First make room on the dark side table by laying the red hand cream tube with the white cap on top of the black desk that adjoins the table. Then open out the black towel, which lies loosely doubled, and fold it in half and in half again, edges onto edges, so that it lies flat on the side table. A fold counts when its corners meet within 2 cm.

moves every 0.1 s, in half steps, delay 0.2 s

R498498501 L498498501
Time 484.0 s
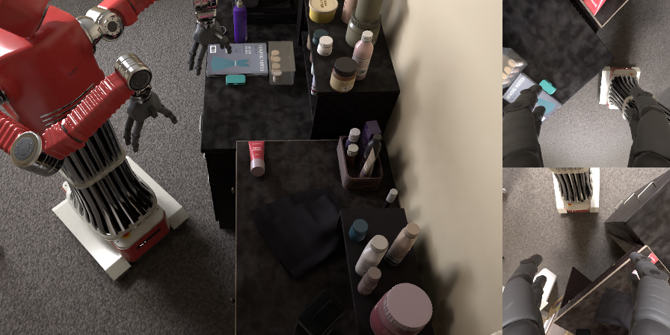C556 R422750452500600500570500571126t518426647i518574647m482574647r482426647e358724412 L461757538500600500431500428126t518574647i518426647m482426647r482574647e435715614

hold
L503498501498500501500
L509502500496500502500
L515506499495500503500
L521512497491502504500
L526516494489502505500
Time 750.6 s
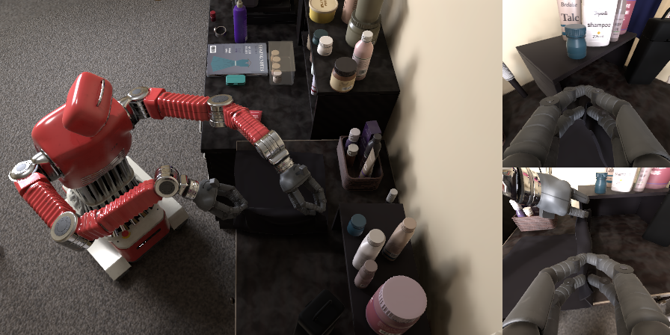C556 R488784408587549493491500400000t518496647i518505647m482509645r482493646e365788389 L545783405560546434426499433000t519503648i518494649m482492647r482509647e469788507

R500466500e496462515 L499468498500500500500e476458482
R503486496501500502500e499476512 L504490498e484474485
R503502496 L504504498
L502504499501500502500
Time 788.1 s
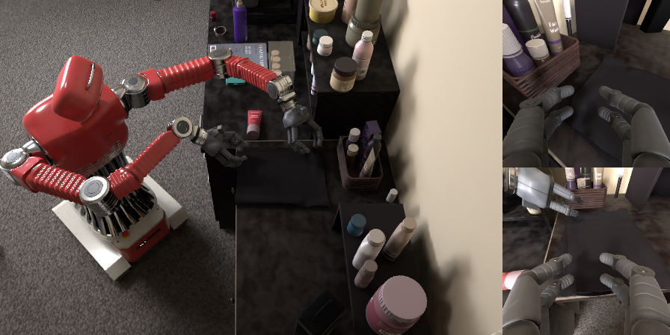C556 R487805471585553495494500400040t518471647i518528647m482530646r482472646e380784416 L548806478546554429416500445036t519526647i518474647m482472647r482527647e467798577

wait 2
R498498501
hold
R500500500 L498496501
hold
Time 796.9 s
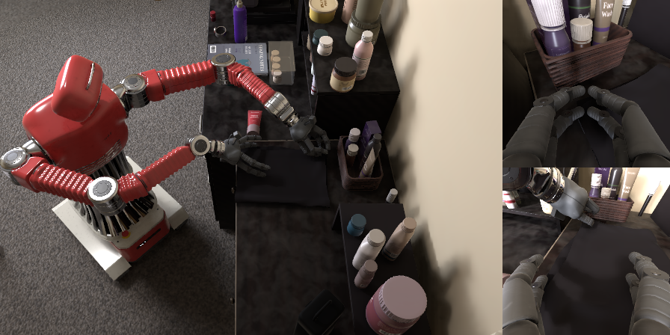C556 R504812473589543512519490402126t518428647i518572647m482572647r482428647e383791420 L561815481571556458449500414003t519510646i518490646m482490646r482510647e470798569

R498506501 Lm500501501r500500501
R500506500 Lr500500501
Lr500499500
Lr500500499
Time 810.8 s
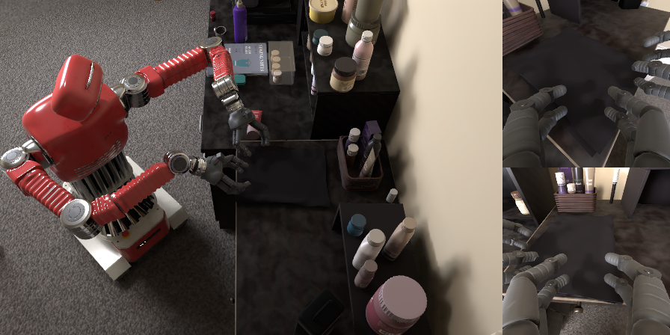C556 R489805446586550508509500400056t518464647i518536646m482537647r482464647e370788398 L500808479546564439420500440061t519539646i518462646m482462647r482538647e458796592

L488500499500492500500t500499500
Lm500497500
hold
hold
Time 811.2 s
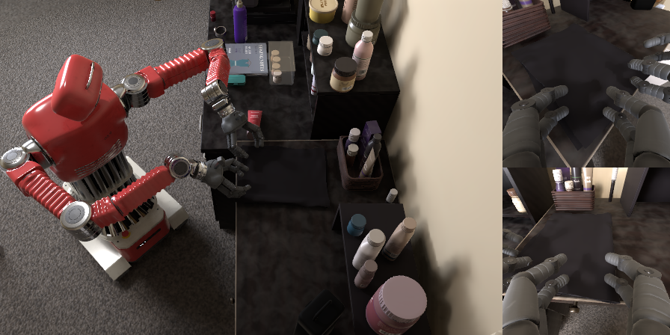C556 R489807444586550508509500400056t518464647i518536646m482537647r482464647e369789397 L496810479552564444427500432057t519537646i518464646m482464646r482536647e459796590

hold
hold
R501494502
L498498501
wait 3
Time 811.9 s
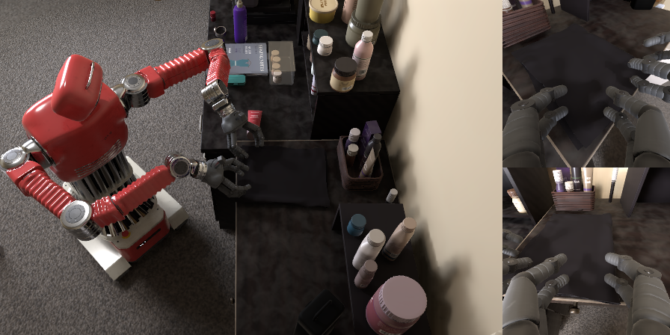C556 R490807445586550508509500400056t518464647i518536646m482537647r482464647e369789398 L496810479552564444427500432057t519537646i518464646m482463646r482536647e459796590

R496508500 L500504500
R495520498499502498500 L500512500
R496524495499504498500 L498516501500502500500
R496520497500504500500 L498514501
R496514497 L498510501
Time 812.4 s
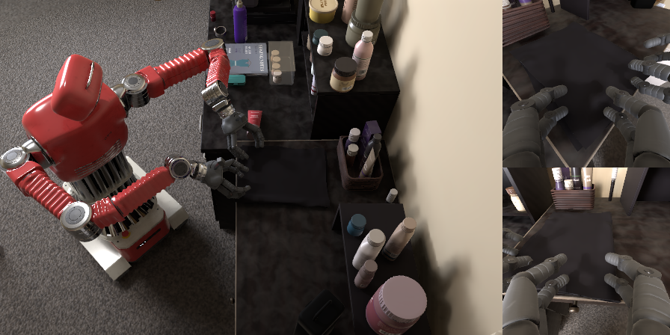C556 R489809444587550507508500400056t518464647i518536646m482537647r482464647e369790397 L496812479552564444427500432057t519537646i518464646m482463646r482536647e459797590

R499508498 L498508501
R500506500 L498506501
R499506503 L500504500
L500504500
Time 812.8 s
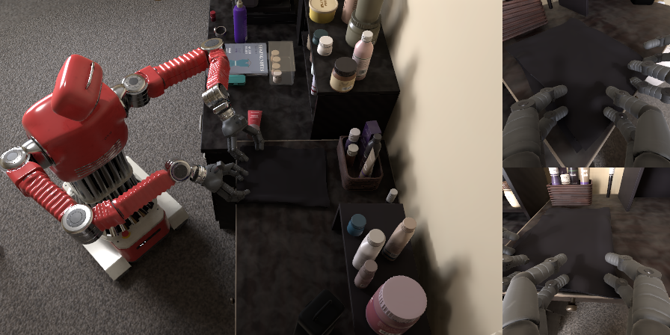C556 R489813443587550506507500400056t518464647i518536646m482536646r482464647e369793396 L496815479552564443426500433057t519537646i518464646m482463646r482536647e459797591

R500500500 Lm500501501
R500500500 Lr500501500
L501502502500500500500
Rm500501500
Rt500502499i500498500m500499500r500502499 Lt500498500i500502500m500502500r500499500
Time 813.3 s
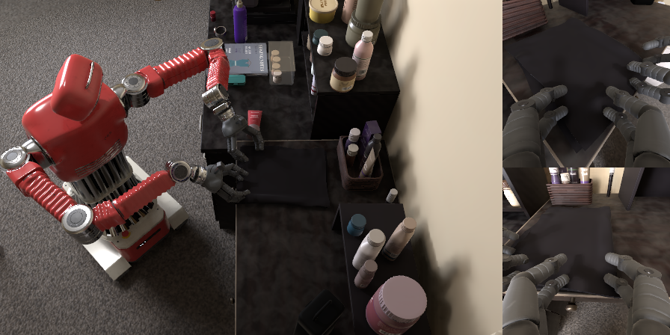C556 R489814444587549506507500400056t518464647i518536646m482536646r482464647e369793397 L496815479552564443426500433057t519537646i518464646m482463647r482536646e459797591

R500500504t500503499i500496500m500496500r500504499 L499504498i500504500m500504500r500496500
R499500507t500508499i500490499m500490499r500510499 Lt500493499i500511499m500511498r500489499
R499500507t500502500i500498500m500497500r500502500 L498504496t500498500i500502500m500503500r500498501
R499500507t500502500i500496500m500496500r500504500 L500504496t500496500i500503500m500505500r500496500
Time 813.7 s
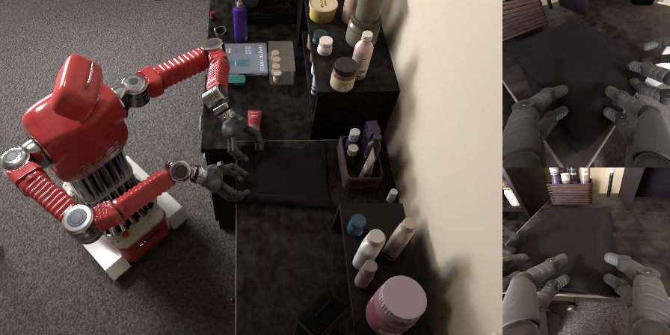C556 R489814444587549506507500400052t518466646i518534646m482535646r482466646e369793397 L496815478552564443426500433053t519535646i518466646m482464647r482536646e459797591

R499500507t500509498i500487497m500487497r500514497 L501504497i500503500m500503500r500497500
R500500509t500503500i500497500m500497500r500502500 L500504496t500492499i500512498m500511498r500489498
R500500509t500501501i500500501 L500504496t500499500i500502500m500502500r500498500
R499500507t500503500i500496500m500495500r500506500 L500504496t500497501i500502501m500504501r500496501
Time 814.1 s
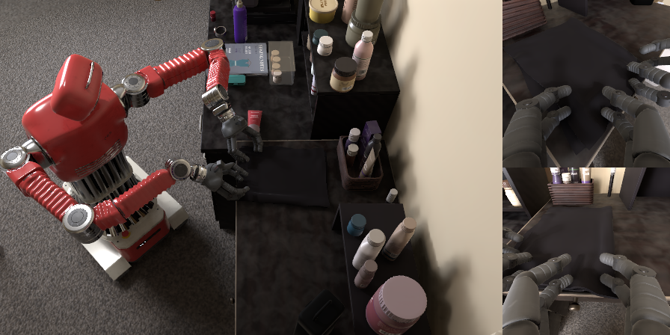C556 R489814445587549506507500400035t518473645i518525645m482527645r482473645e369793397 L496815478552564443426500433043t519531646i518471646m482468646r482532646e459797591

R500500509t500500501i500500501m500500501r500499501 Lt500497501i500499501m500503501r500497501
R502500510t500504500i500496500m500497501r500502501 L500504496i500503501
R502500508t500504501m500497501r500503501 L502504495t500495500i500504500m500505500r500496501
R501500511t500505499i500492498m500492498r500507499 L502506495t500495500i500505500m500505500r500496501
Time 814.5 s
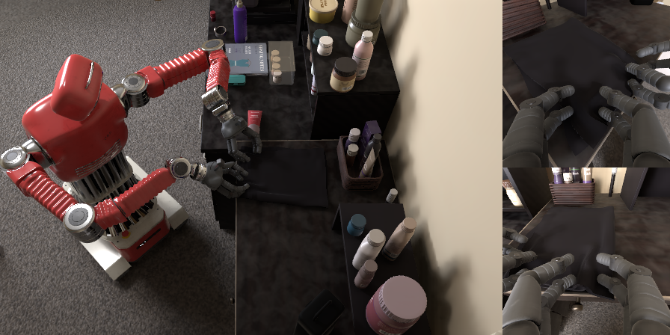C556 R489814447587549506507500400033t518475646i518523646m482525646r482475646e370793398 L495815477552564443426500433035t519526647i518475646m482472646r482528646e459797590

R501502511t500501500i500499500m500499500r500500501 L500504496t500495500i500504500m500505500r500496500
R500502509t500502500i500497501m500497500r500501501 L500504496t500495500i500505500m500505500r500495500
R500500509t500504500i500498501m500497501r500503501 L502504495t500496500i500504500m500505500r500495500
R500500509 L500504496t500496500i500505500m500507500r500494500
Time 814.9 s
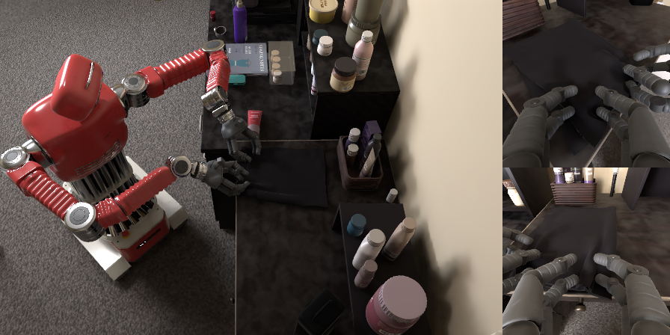C556 R489814448587549506507500400025t518478646i518520646m482522646r482480646e371793399 L495815476552564443426500433024t519520647i518480647m482475647r482524646e460798589

R500500509t500505500i500495500m500495500r500504501 L500506496t500496500i500504500m500505500
R502500508t500504500i500496500m500494499r500503500 L500506496m500506500r500495500
Rm500493499 Lm500506500
Rt500501500i500497500m500496499r500502500 Lr500496501
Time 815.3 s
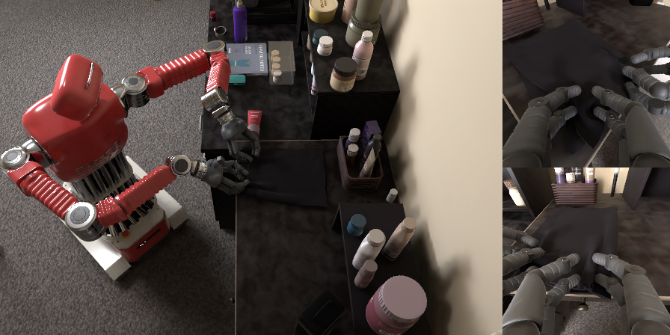C556 R489814449587549506507500400017t518484646i518517647m482521647r482484646e371793399 L495815475552564443426500433014t519515647i518485647m482478647r482519646e461798588

Rt500505498i500491497m500489497r500509497 Lt500498500i500502500m500507499r500495500
R500500504t500501500i500499500m500498500r500501500 Lt500497500i500504500m500507499r500495500
Rt500503501i500498501m500495500r500503501 Lt500497500m500507499r500494500
Rt500499500i500499500m500497499r500503499 Lm500507500r500494500
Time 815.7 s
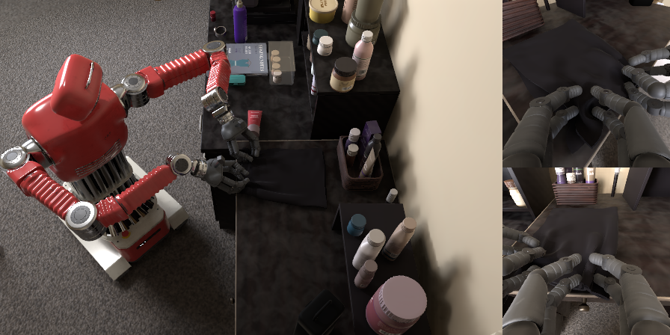C556 R489814450587549506507500400007t518487645i518511645m482516646r482486646e371793399 L496815475552563443426500433011t519513647i518486647m482481647r482517647e461798588

Rt500509496i500485494m500483494r500516494
Rt500501500i500499500m500498500r500502500 Lt500496499i500505499m500506498r500494498
Ri500500501m500498499r500503499 Lt500499500i500500501m500506499r500495499
Rt500505499i500493497m500489496r500513495 Lt500501500i500499500m500506498
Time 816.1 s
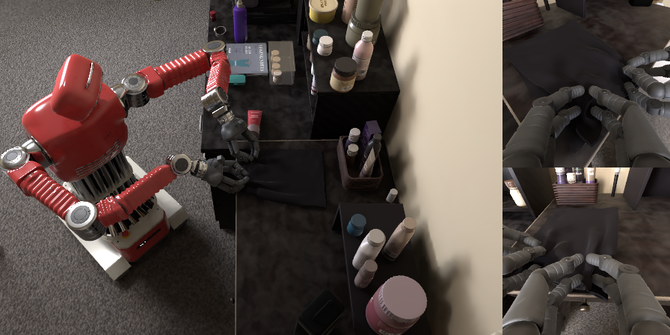C556 R489814450587549506507500400000t518491644i518505644m482513646r482489646e371793399 L495815475552563443426500433005t519511647i518489647m482484648r482515648e461798588

Rt500499501i500501501m500499500r500502500 Lt500499500i500501500m500503499r500498499
Rt500502501i500498501m500501501r500500501 Lt500495500i500505500m500502499r500498499
Rt500503501i500499502r500499500 Lt500495500
Ri500497501 Lt500495500i500505500
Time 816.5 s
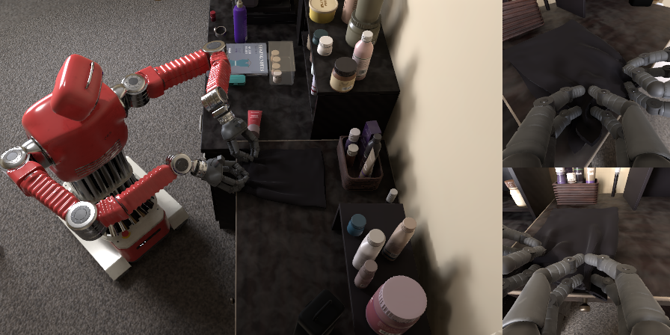C556 R489814450587549506507500400000t518491646i518505645m482514646r482488647e371793399 L495815475552563443426500433003t519509646i518491647m482486647r482515647e461798588

Rt500506500i500495500r500501499 Lt500495500i500507500m500501500r500499500
Rt500506500i500494500 Lt500494500i500507499
Rt500507499i500494499r500501500 Lt500495498i500508497m500507498r500493498
Rt500508496i500489495m500492497r500508497 Lt500486493i500520489m500519493r500481493
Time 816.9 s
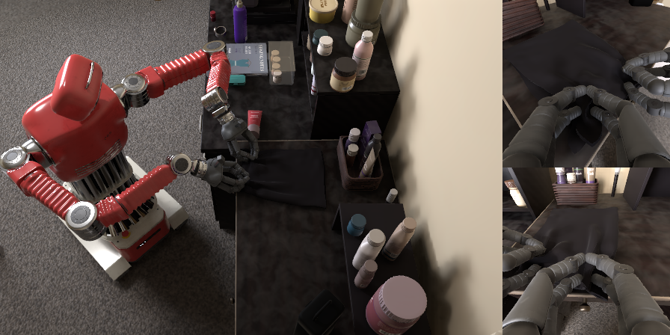C556 R489814450587549506507500400000t518493648i518506648m482515647r482487647e371793399 L496815475552563443426500433000t519506648i518493649m482485647r482515647e461798588

Rt500516491i500476487m500479492r500521491 Lt500478487i500532480m500531485r500469485
Rt500524485i500465477m500468483r500533482 Lt500473483i500538473m500535479r500464479
Rt500527483i500462473m500466480r500536478 L500506500
hold
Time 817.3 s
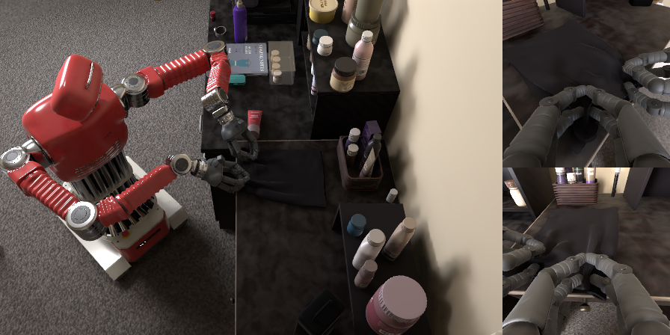C556 R489814450587549506507500400000t518495647i518505648m482511646r482489646e371793399 L496815475552563443426500433000t519504647i518494648m482491646r482511646e461798588

hold
R500496500 L501500502
R502488499 L501494502
R502480499 L503486501
R501472502 L503476501
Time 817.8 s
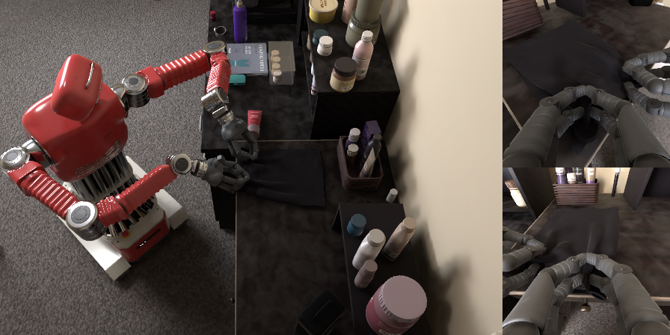C556 R489814450587550506507500400000t518496647i518505648m482510645r482489646e371793400 L496815475552564443426500433000t519504647i518494648m482492645r482510646e461798587

R504466503 L501468502
R505464502 L501466502
R504464500 L503468501
R504462500 L504468500
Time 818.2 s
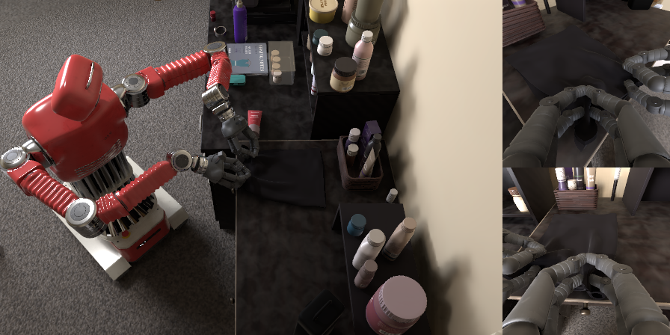C556 R490808450587550506507500400000t518496647i518505648m482510645r482490646e372790401 L496810475552564443426500433000t519504647i518494648m482492645r482510646e462797586

R506464499 L504468500
R510466498 L504468500
R507472497 L503472501
R504476498 L502480499
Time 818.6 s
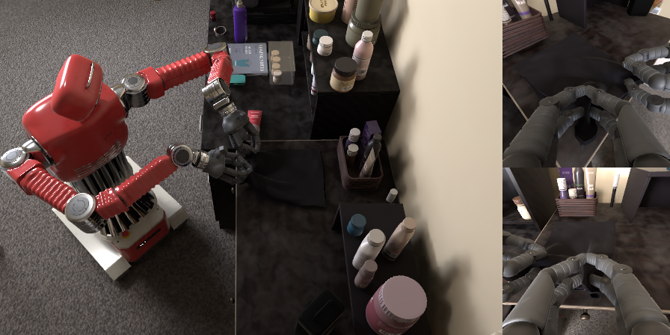C556 R492801450587550506507500400000t518496647i518505648m482510645r482490646e373786402 L497804474552564443426500433000t519504647i518494648m482492645r482510646e463796584

R502486499 L500488500
R500494500
hold
hold
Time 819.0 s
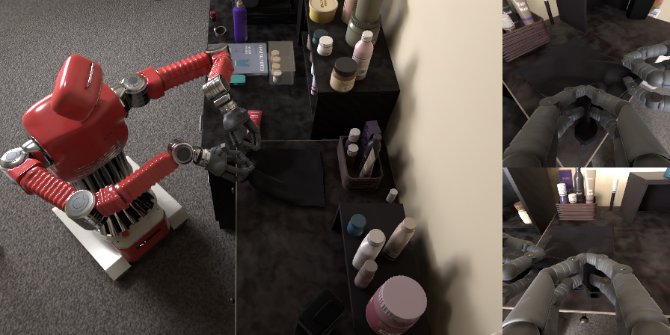C556 R493797449587550506507500400000t518496647i518505648m482510645r482490646e373784404 L498800474552564443426500433000t519504647i518494648m482492645r482510646e464795582

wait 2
R500490500 L501492502
R503482501 L501486502
R503476501 L501478502
R503472501 L501474502
R504468500 L501472502
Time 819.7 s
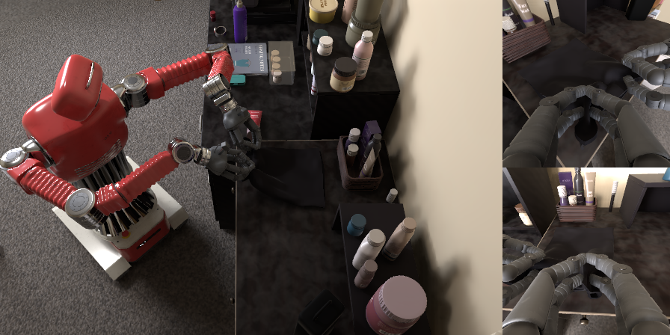C556 R493795449587550506507500400000t518496647i518505648m482510645r482490646e373783404 L498799474552564443426500433000t519504647i518494648m482492645r482510646e464795582

R506462499 L500468500
R506458499 L502462499
R507456497 L502458499
R507456497 L499458498
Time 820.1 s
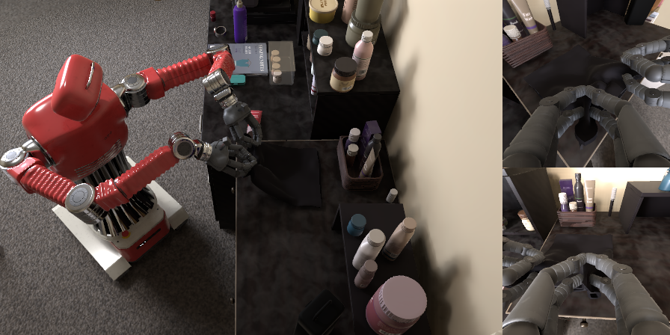C556 R495788449587550506507500400000t518496647i518505648m482510645r482490646e374780407 L499793474552564443426500433000t519504647i518494648m482492645r482510646e465794580

R503454496 L498458496e506480484
R500454496 L498458496
R497454495 L497456495
R498454492 L496458491
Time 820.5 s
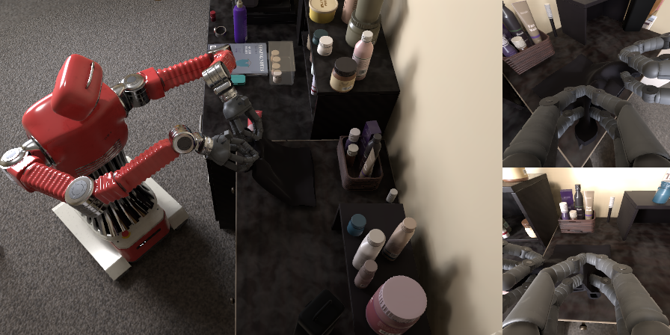C556 R496779448587550506507500400000t518496647i518505648m482510645r482490646e375775410 L499784473552564443426500433000t519504647i518494648m482492645r482510646e467791576

R498454487 L495458489499500498500
R498454487 L495456489
R499456485 L496456486
R498456481 L494458483497500499500
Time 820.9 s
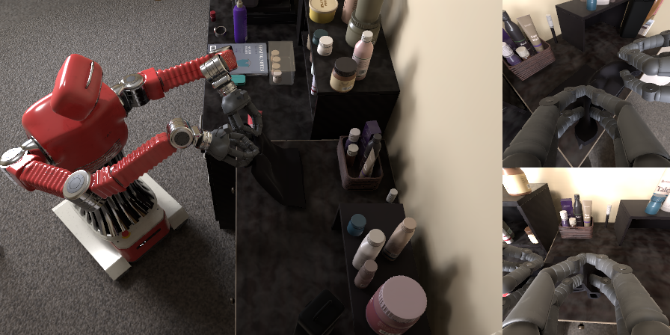C556 R496769446587550506507500400000t518496647i518505648m482510645r482490646e375770413 L498775471552563443426500433000t519504647i518494648m482492645r482510646e469787570

R497456479 L492456484
R498458481 L492458484499500498500
R497462479 L491462482
R493462477 L490466478499500498500
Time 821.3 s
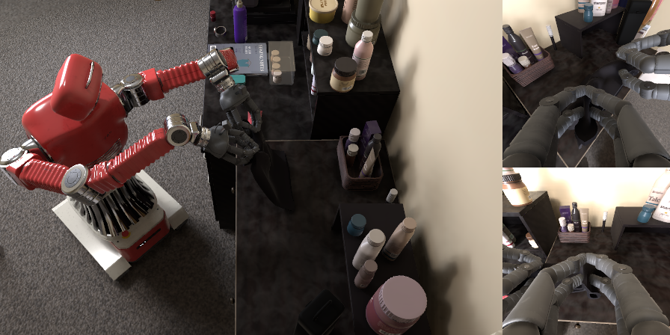C556 R496761442587550506507500400000t518496647i518505648m482510645r482490646e374766415 L497766467552563442426499433000t519504647i518494648m482492645r482510646e470783563

R492462473 L486466476
R489464472499500498500 L485468474499498498500
R490466474 L487468473
R490468474 L488468475
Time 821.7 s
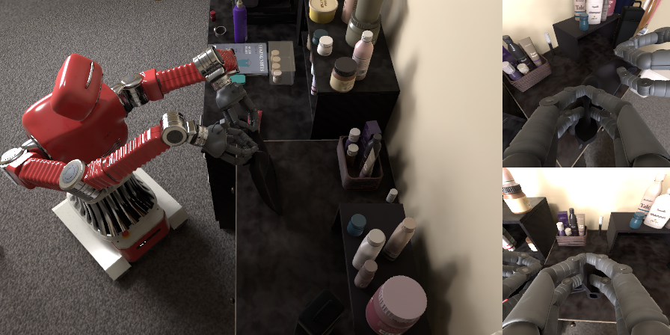C556 R495753436587550506507500400000t518496647i518505648m482510645r482490646e374763417 L495759462553562442426500433000t519504647i518494648m482492645r482510646e471779556

R491470480499500498500 L490470478
R489472481 L489470481499498498500
R490472483499500498500 L489472481
R490472485r500534479 L489474485
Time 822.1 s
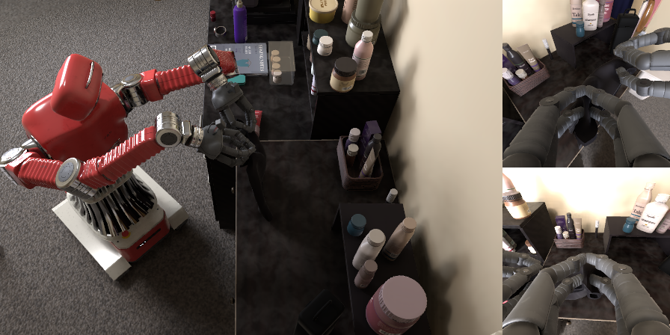C556 R493747431587549506507500400000t518496647i518505648m482510645r482490646e372760417 L493753456554562442427500432000t519504647i518494648m482492645r482510646e471774548

R492474488499500498500 L491476491497498499500
R493476490 L492478493
R492478493501500497500 L492480493
R493480494 L493480494499500498500
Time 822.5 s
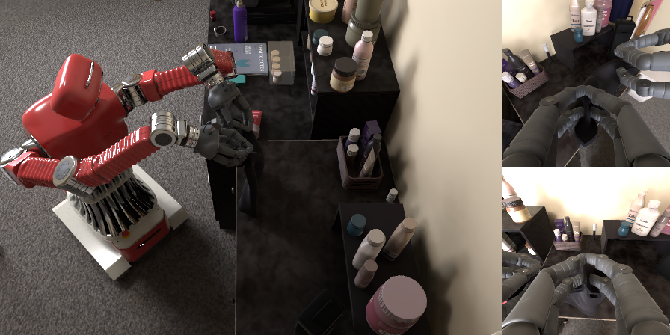C556 R492742427588548506507500400000t518496647i518505648m482510645r482490646e371758417 L491748453555561442428499431000t519504647i518494648m482492645r482510646e470771543

R493482494 L494482496
R494484496 L494484496499498498500
R496486495 L494486496
R496490497 L495490498
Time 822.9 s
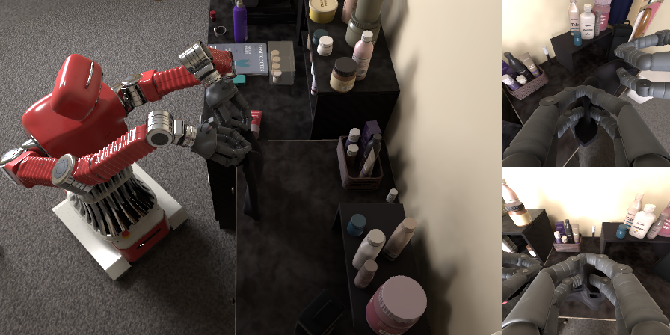C556 R490739426588547506507500400000t518496647i518505648m482510645r482490646e370756418 L490745451555560442428500431000t519504647i518494648m482492645r482510646e469768540

hold
hold
hold
hold
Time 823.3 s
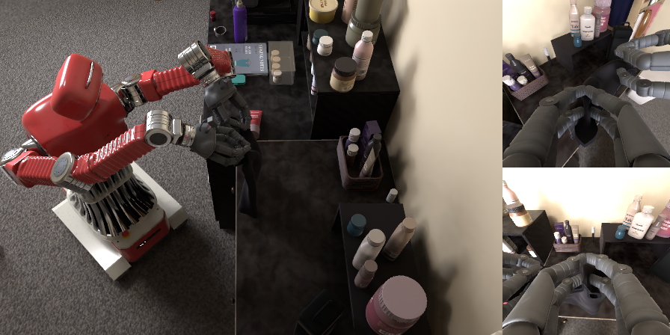C556 R490737425588547506507500400000t518496647i518505648m482510645r482490646e370755418 L490743451556560443428500430000t519504647i518494648m482492645r482510646e469767539

hold
L497496504
hold
hold
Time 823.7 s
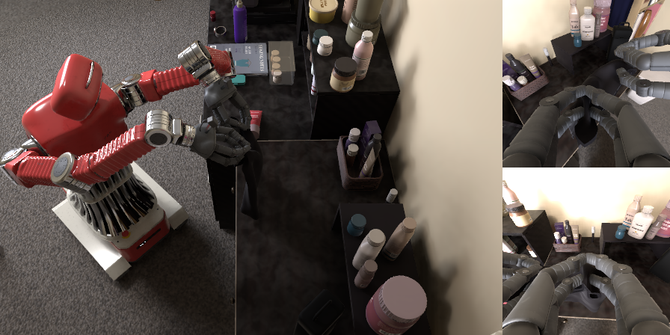C556 R490737425588547506507500400000t518496647i518505648m482510645r482490646e370755418 L490743451556560443428500430000t519504647i518494648m482492645r482510646e469767539

hold
hold
hold
hold
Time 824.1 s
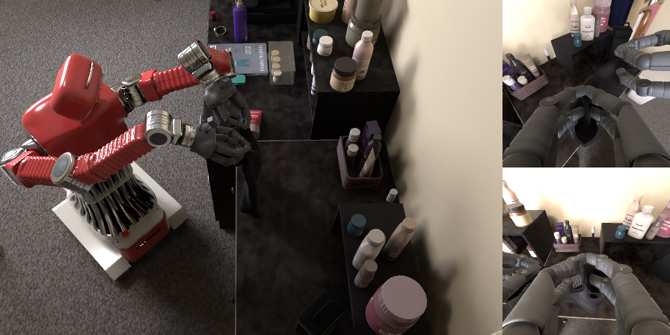C556 R490737425588547506507500400000t518496647i518505648m482510645r482490646e370755418 L490743451556560442428500430000t519504647i518494648m482492645r482510646e469767539

hold
hold
hold
hold
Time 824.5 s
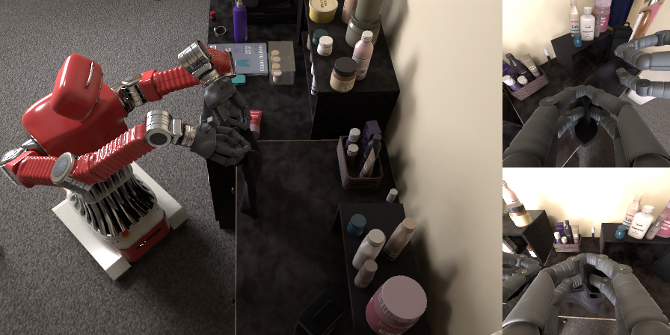C556 R490737425588547506507500400000t518496647i518505648m482510645r482490646e370755418 L490743451556560442428500430000t519504647i518494648m482492645r482510646e469767539

hold
hold
hold
hold
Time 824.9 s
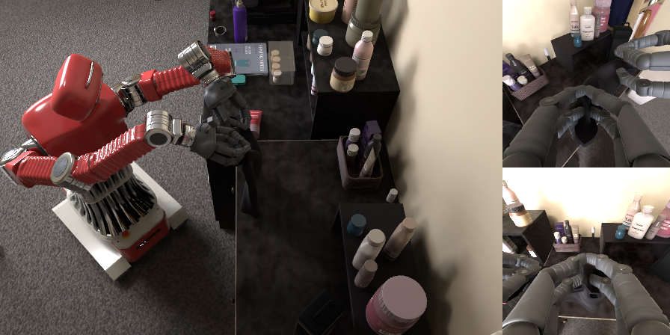C556 R490737425588547506507500400000t518496647i518505648m482510645r482490646e370755418 L490743451556560442428500430000t519504647i518494648m482492645r482510646e469767539

hold
hold
R496498500 L496500502
R494498501 L495502503
R491500500 L494504501501500502500
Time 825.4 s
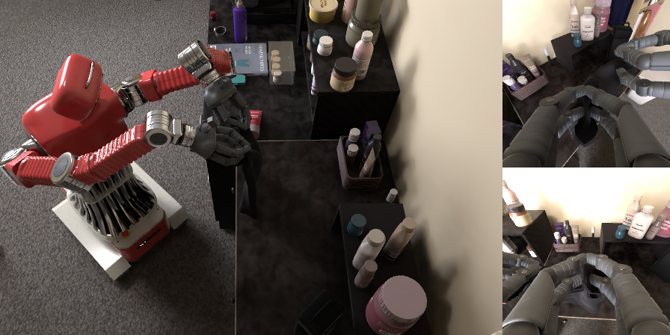C556 R490737425588547506507500400000t518496647i518505648m482510645r482490646e370755418 L490743451556560442428500430000t519504647i518494648m482492645r482510646e469767539

R489500501499500503500 L492506502
R487500500 L491510500503500501500
R486500502499500503500 L491512500503500501500
R484500499498500505500 L488512499504500503500
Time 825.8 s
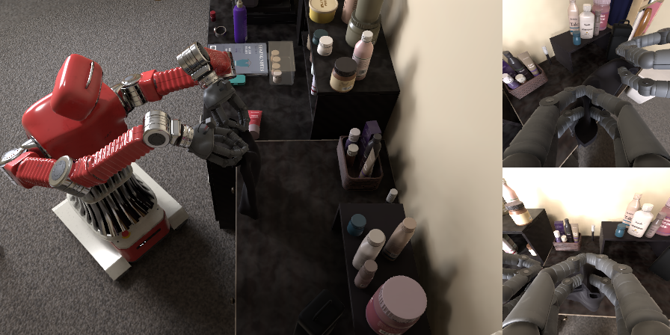C556 R488738425587548506507500400000t518496647i518505648m482510645r482490646e369756416 L488745450555560443428500430000t519504647i518494648m482492645r482510646e469768540

R484500499 L488512499
R485498501499500503500 L489510501503500501500
R487500500500500504500 L492508502503500501500
R487500500 L494506501
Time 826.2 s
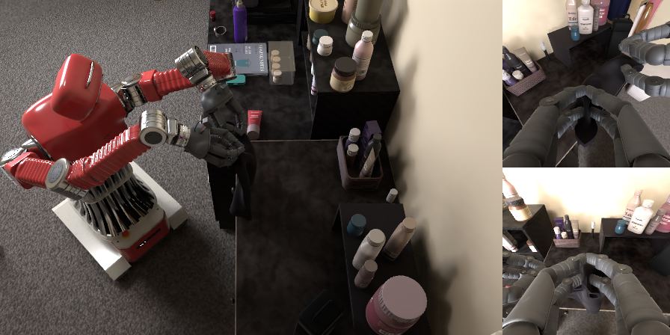C556 R485739425586550506507500400000t518496647i518505648m482510645r482489646e368756413 L486749450555562444428500430000t519504647i518494648m482492645r482510646e469769539

R489498501 L495504503501500502500
R490498498 L494504501
R494498501499500503500
R496496500 L497498504
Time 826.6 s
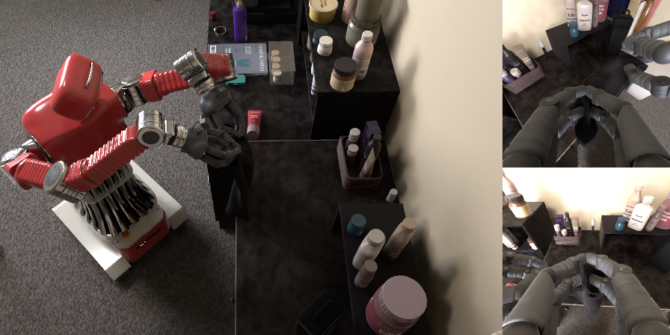C556 R483740425585552506507500400000t518496647i518505648m482510645r482489646e366756411 L485751449554563444428500430000t519504647i518494648m482492645r482510646e470769539

hold
hold
hold
hold
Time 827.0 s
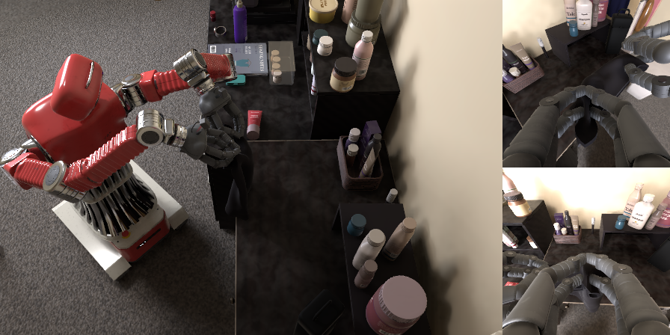C556 R483740425585553506507500400000t518496647i518505648m482510645r482489646e366756411 L485751449554563444428499430000t519504647i518494648m482492645r482510646e470769539

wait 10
R502494495499500498500 L503496496
R506496488 L506496490
R509498482499500498500 L511498486
R512498479500500496500 L514498482
R514498478 L514498482499500498500
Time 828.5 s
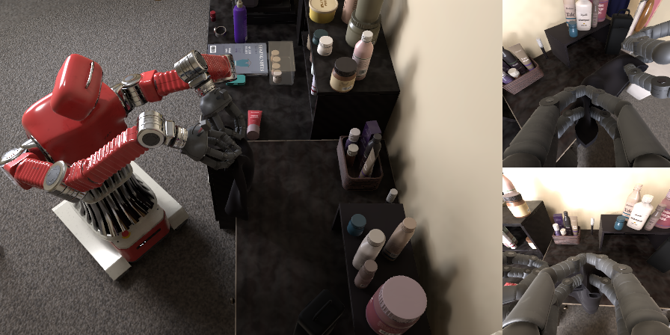C556 R484741423585552506507500400000t518496647i518505648m482510645r482489646e367756411 L486751448554563444428499430000t519504647i518494648m482492645r482510646e469769538

R517502474500500496500 L515498480
R521506479 L521502483499500498500
R522514481500500496500 L524510486498500496500
R524522484499500494500 L528518489498500496500
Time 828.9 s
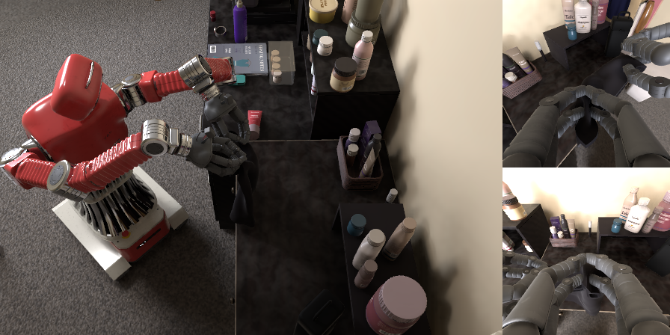C556 R488742418586550506507501400000t518496647i518505648m482510645r482489646e368757413 L489751443554563444428499430000t519504647i518494648m482492645r482510646e469769535

R525530484499502494500 L527524492498500496500
R527536487499502494500 L529528495496500497500
R526534494499500494500 L529528500496500497500
R525532497499500494500 L527530501498500496500
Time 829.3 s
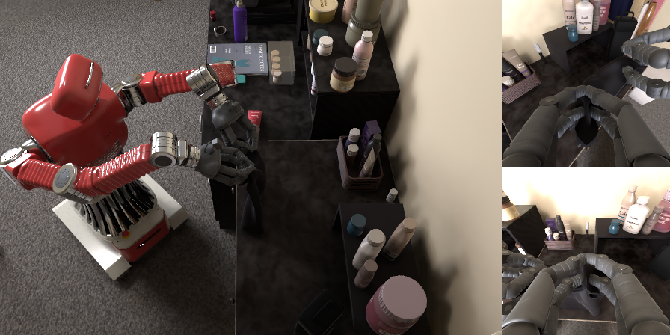C556 R494748415588547506506501400000t518496647i518505648m482510645r482489646e371761413 L495756440555561443428500430000t519504647i518494648m482492645r482510646e470773535

R525532497500500491500 L527532501498500496500e506520522
R525534501500500491500 L528534502
R525534501499500494500 L528534502497500499500
R523532502499500494500 L524534504496500497500
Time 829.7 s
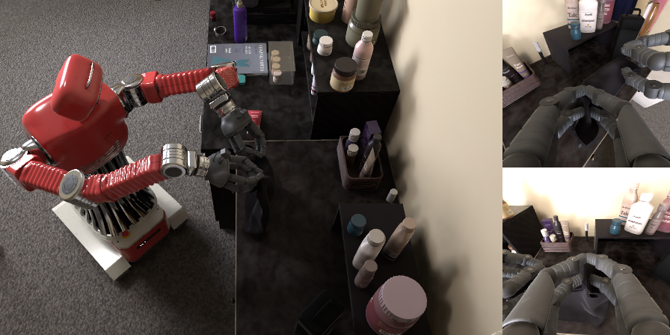C556 R500756414591542506506500400000t518496647i518505648m482510645r482489646e373767412 L502764440556559442428500430000t519504647i518494648m482492645r482510646e472778539

R521534503499500494500 L524536504
R522536500501500493500 L525538501499500498500
R522534500501500493500 L523536502498500496500
R522534500499500494500 L524536504
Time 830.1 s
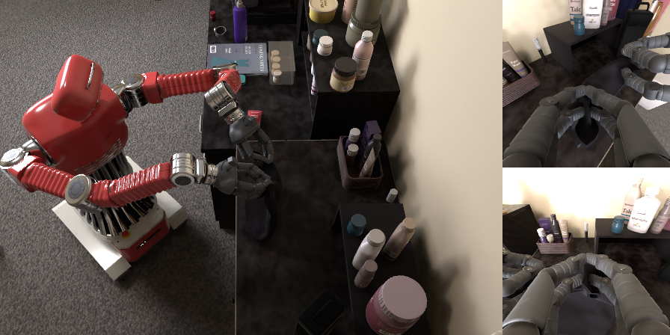C556 R506764414593538506506500400000t518496647i518505648m482510645r482490646e375773412 L508772440557557441428499430000t519504647i518494648m482492645r482510646e473783542

R522534500 L523536502499500498500
R521534499500500496500 L522538500497500499500
R518534500500500496500 L521536503496500497500
R515532499 L517532503
